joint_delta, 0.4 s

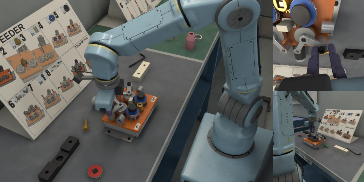R joints -67 14 -40 107 -11 74 166, 409 235 86, 0 0 -100, -29 96 0, 18. Torso joints 356. Camera 63 773 698, 33 -68 -66, -91 -41 -3

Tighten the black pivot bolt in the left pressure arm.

R563496574493482496160500
